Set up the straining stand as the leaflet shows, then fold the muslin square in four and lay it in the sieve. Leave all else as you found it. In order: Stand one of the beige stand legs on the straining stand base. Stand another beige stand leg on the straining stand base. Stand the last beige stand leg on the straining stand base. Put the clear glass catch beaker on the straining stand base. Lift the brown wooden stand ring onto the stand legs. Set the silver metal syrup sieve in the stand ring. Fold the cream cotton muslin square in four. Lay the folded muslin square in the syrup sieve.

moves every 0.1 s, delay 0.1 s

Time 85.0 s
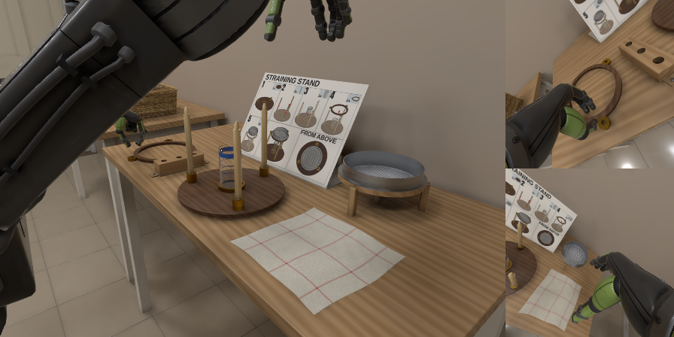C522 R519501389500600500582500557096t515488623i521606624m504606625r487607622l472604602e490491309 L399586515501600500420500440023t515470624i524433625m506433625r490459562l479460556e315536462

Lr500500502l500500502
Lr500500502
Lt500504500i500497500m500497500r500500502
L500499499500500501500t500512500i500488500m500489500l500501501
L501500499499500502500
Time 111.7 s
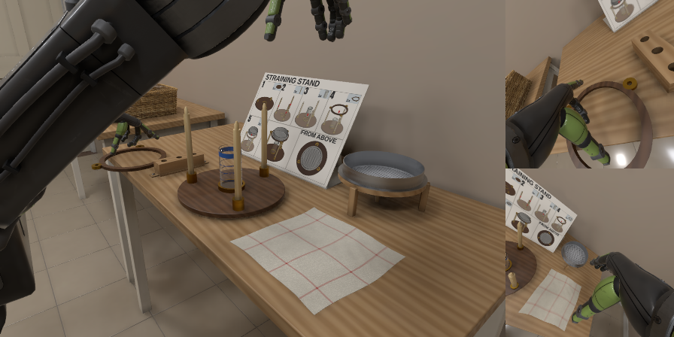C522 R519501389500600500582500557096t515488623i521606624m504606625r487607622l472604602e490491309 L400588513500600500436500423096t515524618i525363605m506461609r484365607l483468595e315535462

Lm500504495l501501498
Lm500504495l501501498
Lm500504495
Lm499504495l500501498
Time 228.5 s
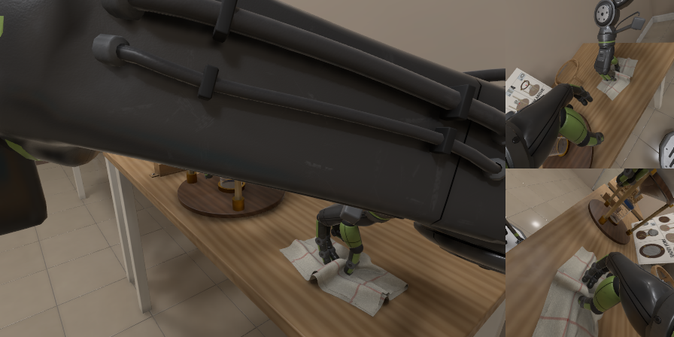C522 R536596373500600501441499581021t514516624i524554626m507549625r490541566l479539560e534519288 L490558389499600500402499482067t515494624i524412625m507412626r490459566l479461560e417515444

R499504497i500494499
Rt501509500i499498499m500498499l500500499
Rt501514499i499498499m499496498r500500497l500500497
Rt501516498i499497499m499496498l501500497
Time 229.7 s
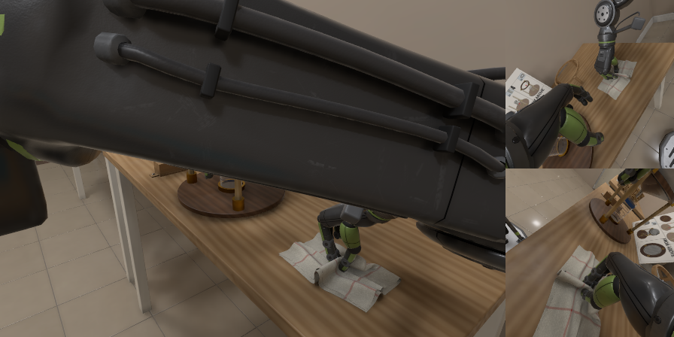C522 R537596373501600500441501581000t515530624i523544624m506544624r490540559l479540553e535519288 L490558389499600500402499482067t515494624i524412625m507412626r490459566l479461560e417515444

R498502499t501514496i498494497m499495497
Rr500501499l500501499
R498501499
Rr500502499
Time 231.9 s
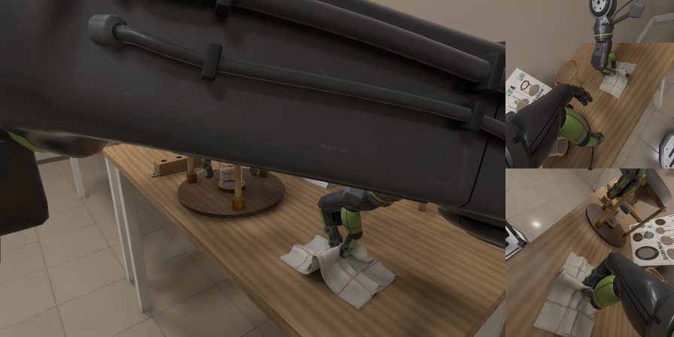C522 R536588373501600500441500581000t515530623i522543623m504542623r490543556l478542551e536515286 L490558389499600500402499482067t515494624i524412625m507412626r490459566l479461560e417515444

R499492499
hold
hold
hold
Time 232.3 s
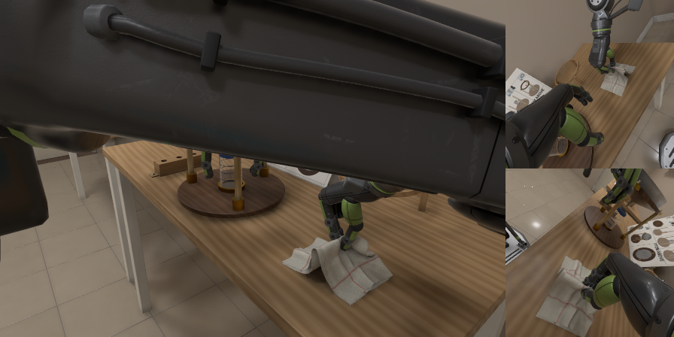C522 R536585373501600500441500581000t515530623i522543623m504542623r490543556l478542551e536514286 L490558389499600500402499482067t515494624i524412625m507412626r490459566l479461560e417515444

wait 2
R499496499
R499493499
R500491500
R500489500
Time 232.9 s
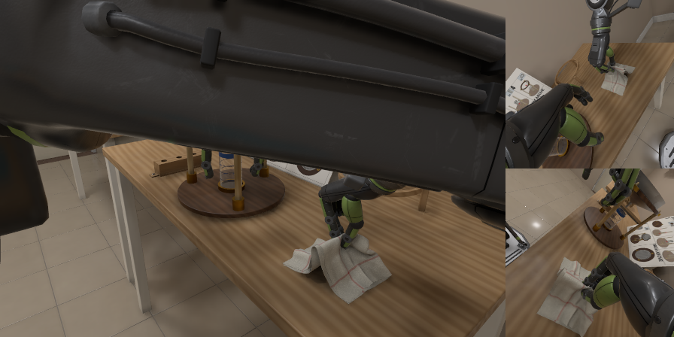C522 R536583373501600500441500581000t515530623i522543623m504542623r490543556l478542551e537513285 L490558389499600500402499482067t515494624i524412625m507412626r490459566l479461560e417515444

R500487499e502491500
R499487499
R498487499
R498487499
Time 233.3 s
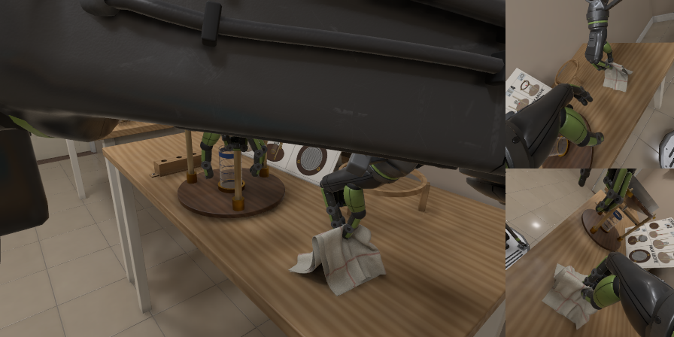C522 R536579373501600500441500581000t515530623i522543623m504542623r490543556l478542551e537510285 L490558389499600500402499482067t515494624i524412625m507412626r490459566l479461560e417515444

R499486500
R499485500
R499486500
R499487499
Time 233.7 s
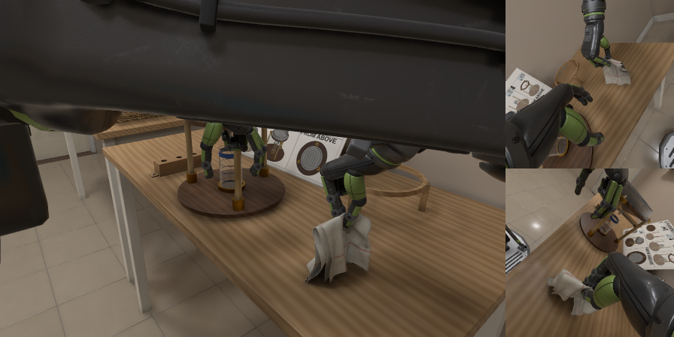C522 R536573373501600500441500581000t515530623i522543623m504542623r490543556l478542551e538507284 L490558389499600500402499482067t515494624i524412625m507412626r490459566l479461560e417515444

R499488499
R499488500
R499490500
R499492500
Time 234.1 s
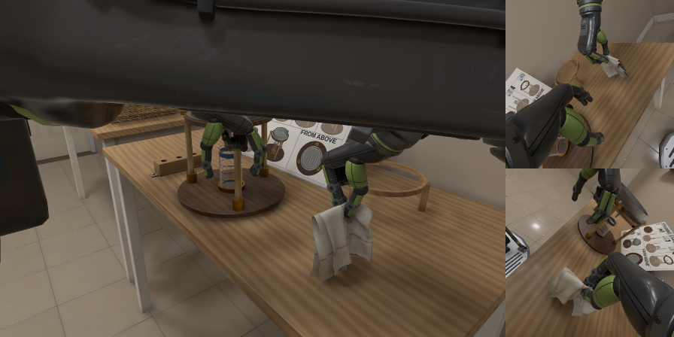C522 R536568373501600500441500581000t515530623i522543623m504542623r490543556l478542551e538505283 L490558389499600500402499482067t515494624i524412625m507412626r490459566l479461560e417515444

hold
hold
hold
hold
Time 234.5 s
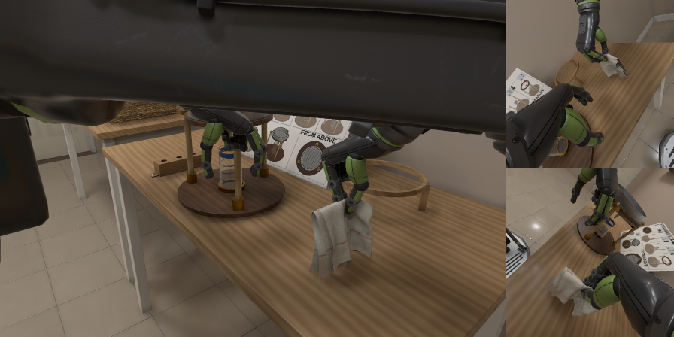C522 R536567373501600500441500581000t515530623i522543623m504542623r490543556l478542551e538504283 L490558389499600500402499482067t515494624i524412625m507412626r490459566l479461560e417515444

hold
hold
hold
hold
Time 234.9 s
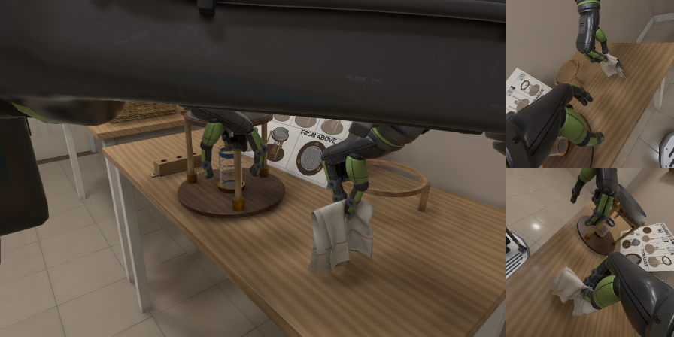C522 R536567373501600500441500581000t515530623i522543623m504542623r490543556l478542551e538504283 L490558389499600500402499482067t515494624i524412625m507412626r490459566l479461560e417515444

hold
hold
hold
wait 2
R499495498500502500500 L499494500
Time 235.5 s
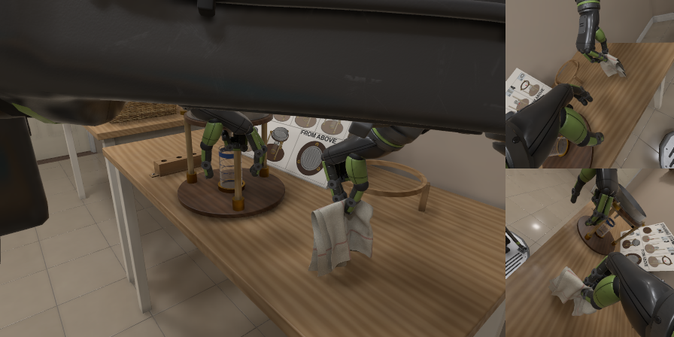C522 R536567373501600500441500581000t515530623i522543623m504542623r490543556l478542551e538504283 L490558389499600500402499482067t515494624i524412625m507412626r490459566l479461560e417515444

R499491497500505500500 L499489500501501500500
R499486495500507500500e501488491 L499483501
R499484494500509500500 L499479501500501500500
R499480494500511500500 L499475502
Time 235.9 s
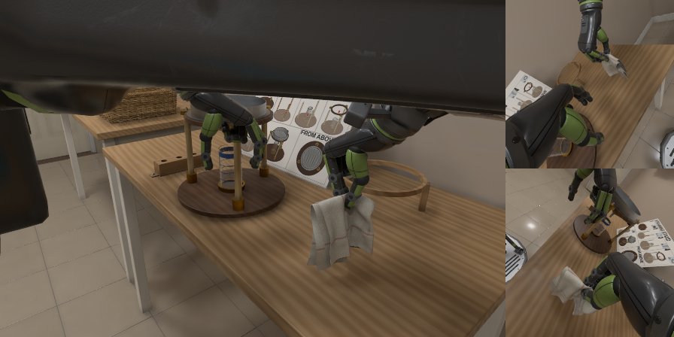C522 R536563372501600500448500585000t515530623i522543623m504542623r490543556l478542551e538502280 L490553389499600500402499483067t515494624i524412625m507412626r490459566l479461560e418513444

R498480494500512500500 L498474502500501500500
R498477494500512500500 L498472502
R499477493500512500500 L499472502500501500500
R499478493500513500500 L499472501
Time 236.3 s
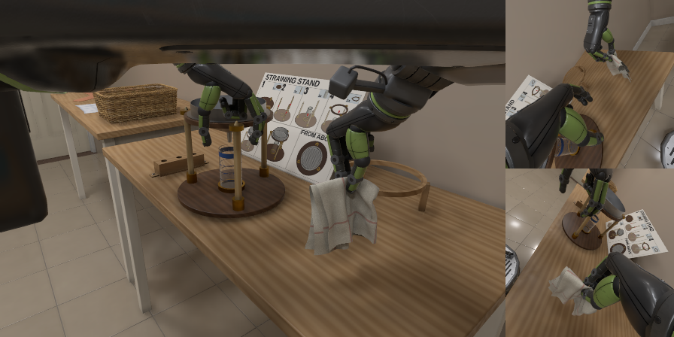C522 R536556370501600500461500592000t515530623i522543623m504542623r490543556l478542551e539496274 L490543390500600500401500484067t515494624i524412625m507412626r490459566l479461560e418507446

R498478494500513500500e498482489 L499472501500501500500
R498478494500512500500 L498472502e501484502
R498477495500512500500 L496472504500501500500
R497477495500512500500 L495473507
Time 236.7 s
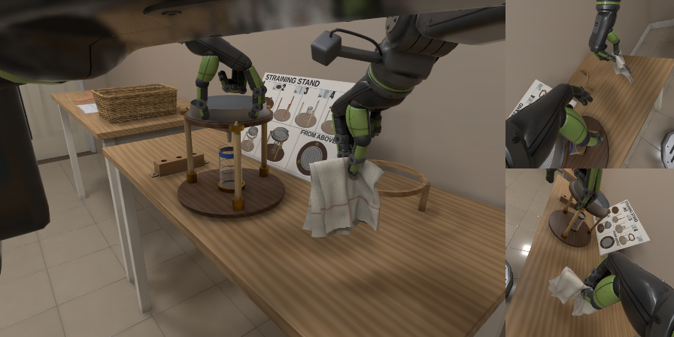C522 R536545367501600500482500598000t515530623i522543623m504542623r490543556l478542551e538489269 L490530391500600500401500485067t515494624i524412625m507412626r490459566l479461560e419501446

R497479496500512500500 L494476511500501500500
R496481497500513500500 L493478514
R494480498500513500500 L492480517500501500500
R492480498500512500500e497483498 L489484519
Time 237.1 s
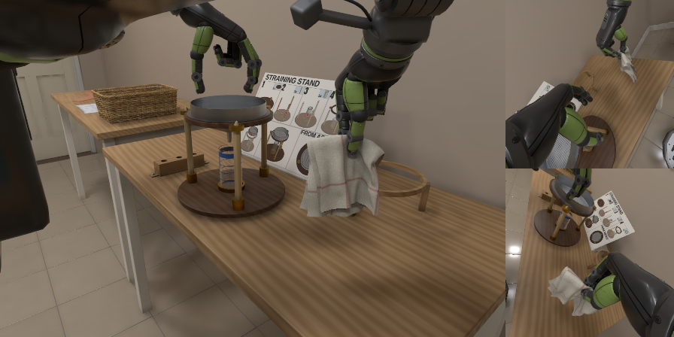C522 R535538365501600500498500600000t515530623i522543623m504542623r490543556l478542551e536483266 L488521395500600500401500486067t515494624i524412625m507412626r490459566l479461560e415495447

R492481498500512500500 L487487521500501500500
R491482500500512500500 L487491523
R489484501499512501500 L488493524500501500500
R487482502499513500500 L489493524
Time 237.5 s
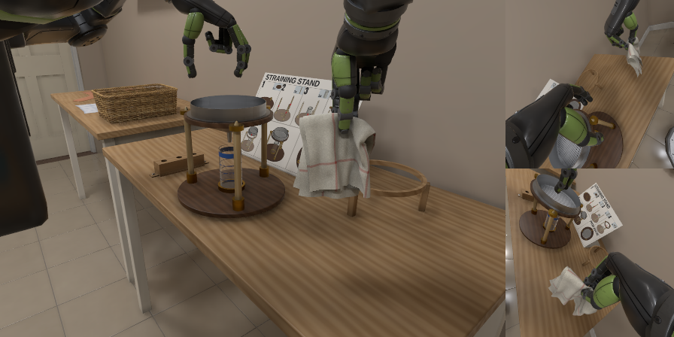C522 R531529365500600500519500598000t515530623i522543623m504542623r490543556l478542551e535476265 L482516406500600500401500488067t515494624i524412625m507412626r490459566l479461560e404494449

R485481503500513500500 L489493524
R481480505500512500500 L488493523500501500500
R478480507500512500500 L489493523
R474481509500512500500 L489493523
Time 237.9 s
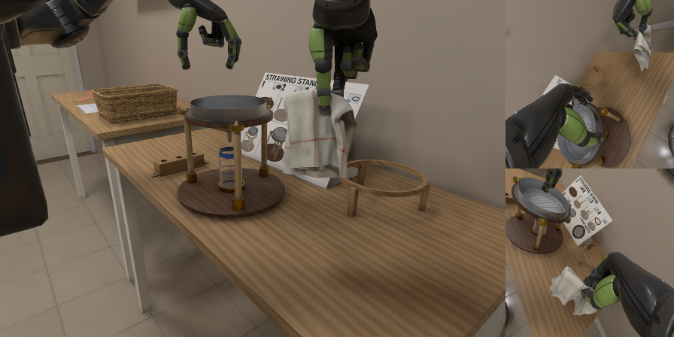C522 R524521367500600500537500593000t515530623i522543623m504542623r490543556l478542551e534470268 L478513417500600500401500489067t515494624i524412625m507412626r490459566l479461560e394494449

R472484511500512500500e492476526 L488492522
R470486513500512500500 L488492522501501500500
R469487514500512500500 L489493522
R470487514500512500500 L489494522500501500500
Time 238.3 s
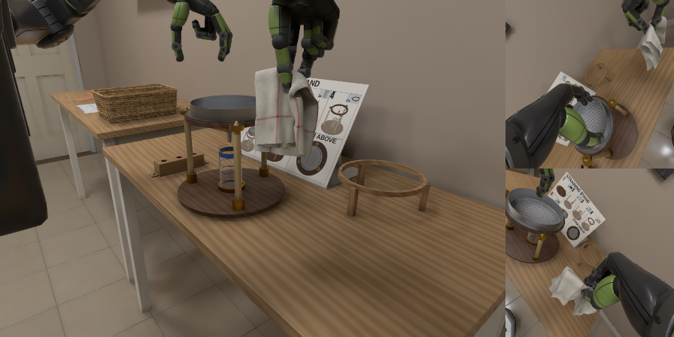C522 R512515372500600500553500585000t515530623i522543623m504542623r490543556l478542551e531460279 L473510427500600501400500490067t515494624i524412625m507412626r490459566l479461560e386494449

R471487515500512500500 L489494523
R470487515500512500500 L489493523
R469487514500511500500e478479534 L488493523
R473489512500510500500 L489494519500501500500
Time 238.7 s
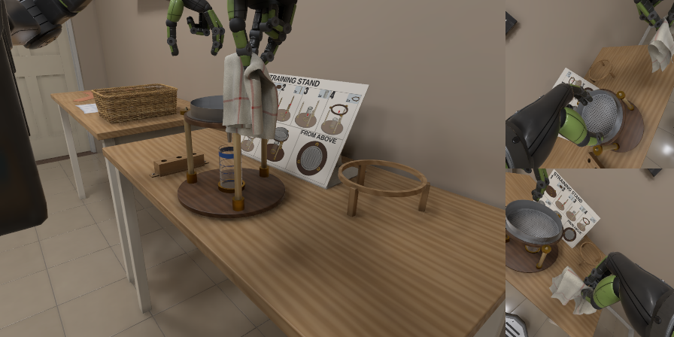C522 R499510380500600500567500574000t515530623i522543623m504542623r490543556l478542551e524451294 L469508438500600500400500491067t515494624i524412625m507412626r490459566l479461560e379494448

R478491509500508500500 L492495515
R485493506500506500500 L495495510
R491494504500504501500 L497496506
R496496501 L498497502
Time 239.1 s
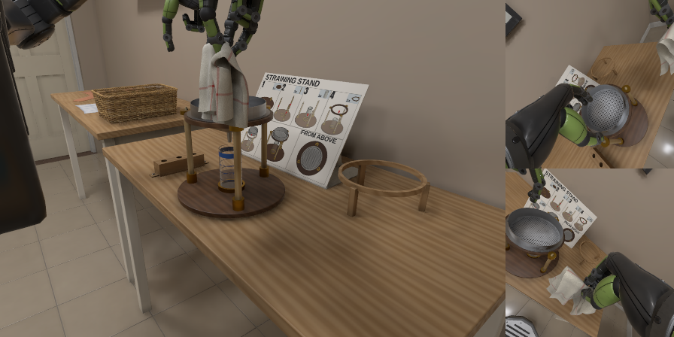C522 R491506384500600499575500566000t515530623i522543623m504542623r490543556l478542551e517445304 L465506444500600500400500492067t515494624i524412625m507412626r490459566l479461560e376494447

R498498499
hold
hold
hold
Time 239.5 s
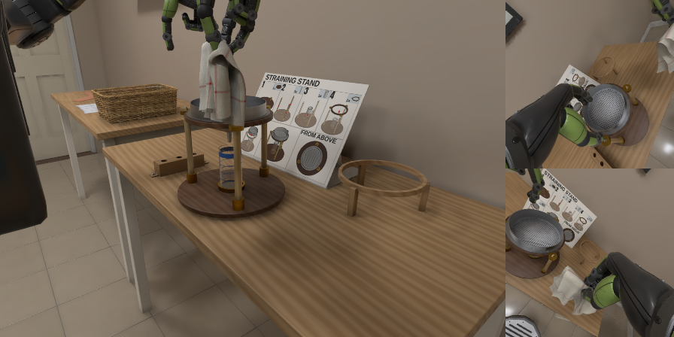C522 R490506384500600499575501566000t515530623i522543623m504542623r490543556l478542551e516445305 L465506445500600500400500492067t515494624i524412625m507412626r490459566l479461560e375494447

hold
L501499498
R501499498
hold
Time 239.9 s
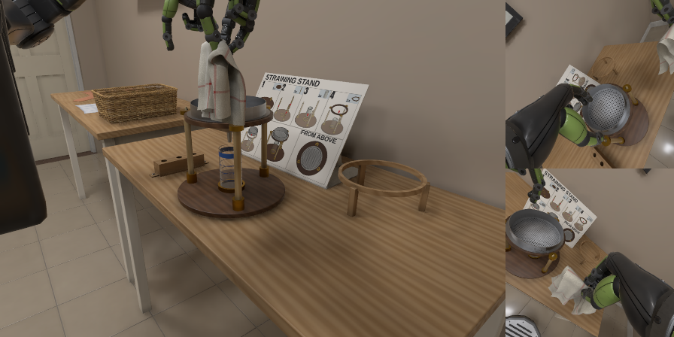C522 R490506385500600499575501566000t515530623i522543623m504542623r490543556l478542551e516445305 L465506445500600500400500492067t515494624i524412625m507412626r490459566l479461560e376494447

hold
hold
hold
B500502500
B500509500
